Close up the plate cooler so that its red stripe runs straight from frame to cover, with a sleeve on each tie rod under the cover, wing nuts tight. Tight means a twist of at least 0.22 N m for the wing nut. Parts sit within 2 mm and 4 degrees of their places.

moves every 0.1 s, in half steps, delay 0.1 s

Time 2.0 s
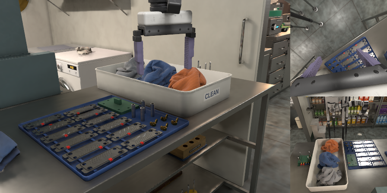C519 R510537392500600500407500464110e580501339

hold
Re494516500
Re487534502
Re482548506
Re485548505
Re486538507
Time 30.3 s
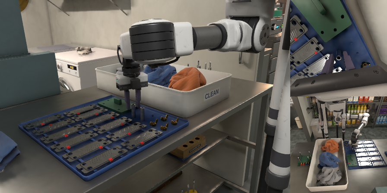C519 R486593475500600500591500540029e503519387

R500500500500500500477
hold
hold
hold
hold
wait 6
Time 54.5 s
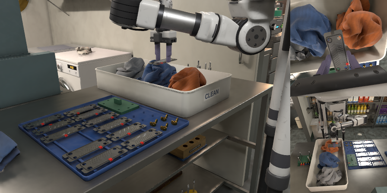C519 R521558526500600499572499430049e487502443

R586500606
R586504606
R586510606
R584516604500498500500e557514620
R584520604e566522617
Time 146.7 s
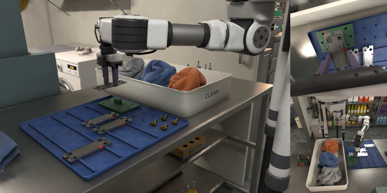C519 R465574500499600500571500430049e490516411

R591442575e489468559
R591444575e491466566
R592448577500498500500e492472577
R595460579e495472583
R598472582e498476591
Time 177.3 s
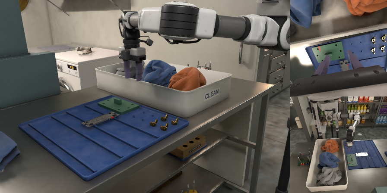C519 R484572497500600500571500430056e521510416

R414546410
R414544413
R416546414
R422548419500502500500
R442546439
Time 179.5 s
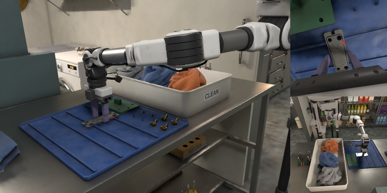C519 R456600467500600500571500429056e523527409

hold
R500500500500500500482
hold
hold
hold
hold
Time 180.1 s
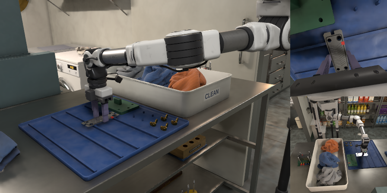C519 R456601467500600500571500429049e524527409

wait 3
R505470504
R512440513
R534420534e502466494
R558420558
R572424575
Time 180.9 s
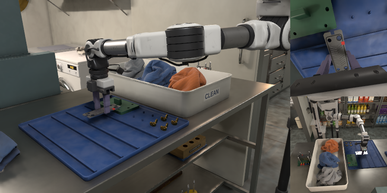C519 R459591470500600500571500429049e524522408

R578432581
R581438583
R582440586
R582440586500498500500
R583440585
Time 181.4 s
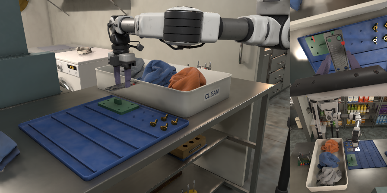C519 R478573491500600500571500429049e522512412

R583442585
R584448586
R586460590
R588472591
R589486593
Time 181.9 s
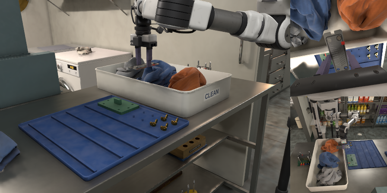C519 R500559514499600500572500430049e519503425

R591494594
R592500595
R592502595
R591504594
R591504594
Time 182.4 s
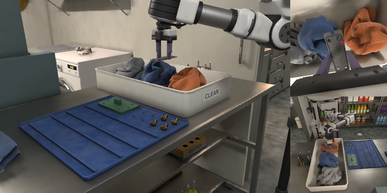C519 R523557539499600499571500430049e515500449

R591506594501498498500
R592508595
R589516595
R589522595
R588530591
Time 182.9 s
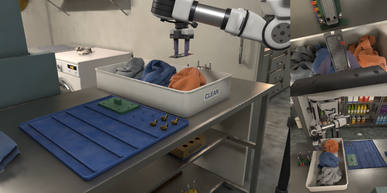C519 R546559563500600499572499431049e519499477

R587536588
R586540587
R579540583
R560538565
R540532542
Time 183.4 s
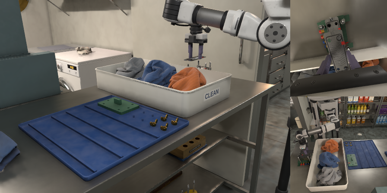C519 R568569587500600499572499431049e531505505

R519518521
R506506508
hold
hold
R498516499
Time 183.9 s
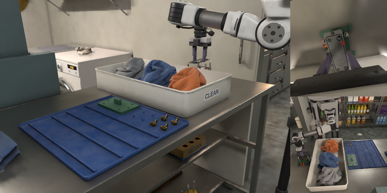C519 R574573593500600500572500431049e536507511

R501530498
R501532498
R500524500
R500526500
R500530500
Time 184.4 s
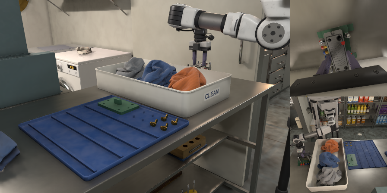C519 R574579592500600499572500431049e535510511

R500526500
R500514500500500500514
R500504500500500500507
hold
hold
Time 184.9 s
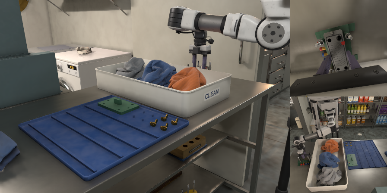C519 R574584592500600499572500431051e535512511

hold
R500500500
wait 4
R498470499
R492438493500498500500
R470416474500490500500
R443418453500482500474
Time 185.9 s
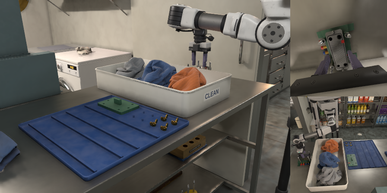C519 R573578592500600500573500431056e535509511

R419434435500472500500
R406456425500464500500
R400474420500460500500
R399482418498460499500
R397486417498462499500
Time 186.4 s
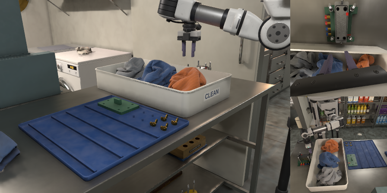C519 R553563575500600501588501452030e524500489

R397488417499462502500
R397488417499462502500
R397490417498460499500
R397492417498460499500
R397496417500462500500e495500414
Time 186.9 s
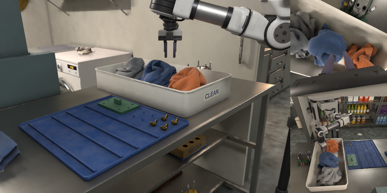C519 R527559553500600500599500485030e517497463

R397498417499462502500e498506416
R397502417500460500500e501504425
R396508418500460500500e503504432
R399516418500462500500e502510439
R400528420499462502500
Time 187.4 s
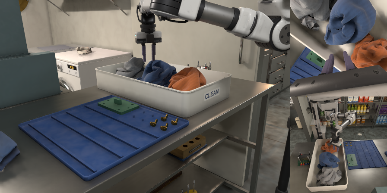C519 R501560532500600500598499521030e517497442

R403542422499462502500
R406556425500460500500
R410564430500460500500
R425580440500462500500
R444592455499464502500
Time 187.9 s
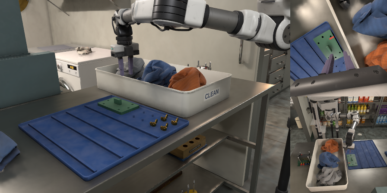C519 R476571511501600500585499553030e517504431

R467584474500472503500
R485564490500480503500
R497536497
R500512500500496500500
R502500501
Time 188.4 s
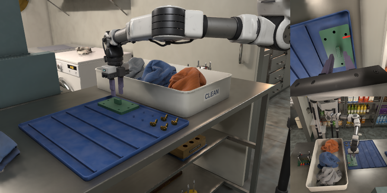C519 R468589504500600500571500571030e516513429

hold
R502504501
R499528502
R499550502
R500548500
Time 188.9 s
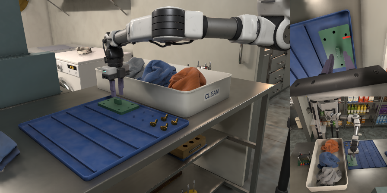C519 R468591505500600500570500571030e516514430

R500526500
R500510500
hold
hold
R500500500500500500470
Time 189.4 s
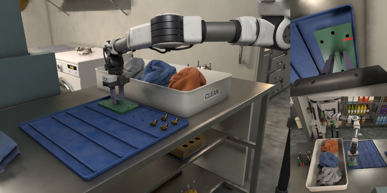C519 R468598505500600500570500571030e515518430

hold
hold
hold
hold
hold
hold
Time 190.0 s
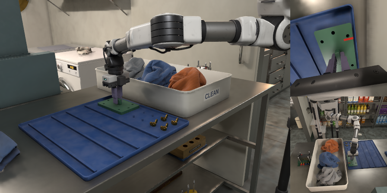C519 R468598505500600500570500571014e515518430

hold
R500468500
R501434498
R500398500
R505382504
R512378510500502500500
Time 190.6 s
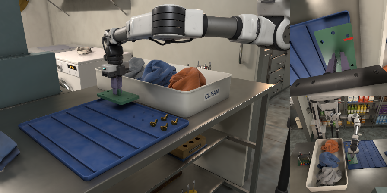C519 R468584505500600500570500571014e516512429

R526384519500506500500
R545402536500518500500
R563418552500530500500
R578440562500536500500
R584454567500536500500
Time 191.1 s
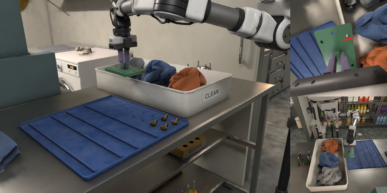C519 R479559513500600500580500559014e518498431

R589468571500536500500
R591478573500538500500
R591486573500538500500
R591492573500536500500
R592494574500536500500
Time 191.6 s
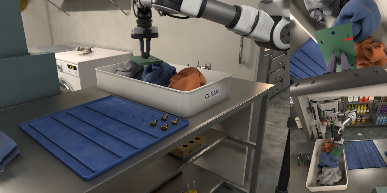C519 R501554532500600500596500530014e518494442

R592496574500536500500
R592496574500536500500
R591496573500536500500
R591496573500538500500
R591496573502538501500
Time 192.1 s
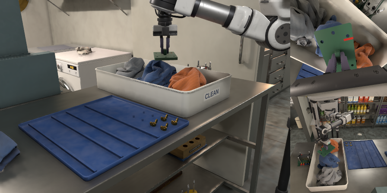C519 R525554552500600499600500497014e518493460

R592498574502536501500
R592500574500536500500
R591508573501536498500
R589516571501536498500
R589526568500536500500
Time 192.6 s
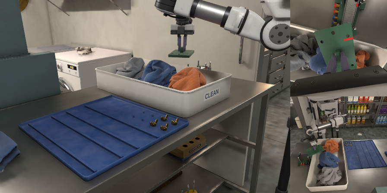C519 R548555571500600500593500465014e522495482

R588532570500538500500
R586538569500536500500
R581540565501534498500
R563538552502530501500
R544530535502522501500
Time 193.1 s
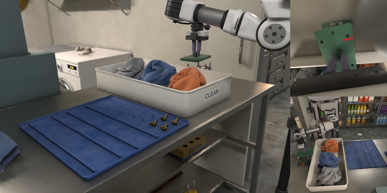C519 R570566589500600500577500437014e532502505

R521516518
R506502505501504498500
hold
hold
R501496498
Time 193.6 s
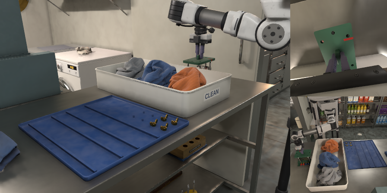C519 R574569593500600501572501431013e536505510

hold
R500498500
R500500500
R501504498
R501506498
R500508500
R500508500
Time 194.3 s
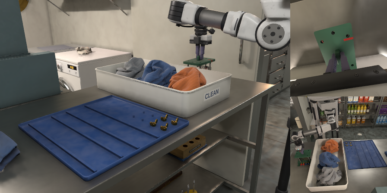C519 R574571592500600501572501431013e536506510

R500508500
R501508498
R501508498
R501508498
R498508499
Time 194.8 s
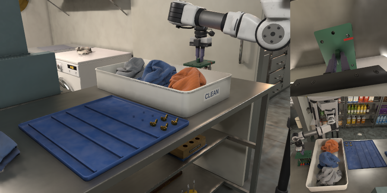C519 R574574593500600501572501431013e535507511

R498508499
R500508500
R500506500
R500506500
R500504500
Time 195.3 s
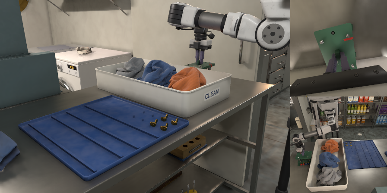C519 R574577592500600501572501431013e535509511

R500506500500500500515
R500504500500498500513
hold
R500502500500500500500
hold
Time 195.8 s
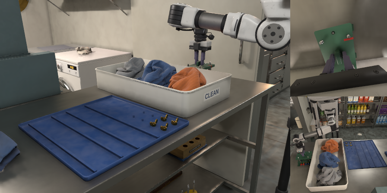C519 R574578593500600501573501432026e535510511

hold
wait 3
R500468497
R495436488500496500500
R481420457500480500500
R463430423500460500500
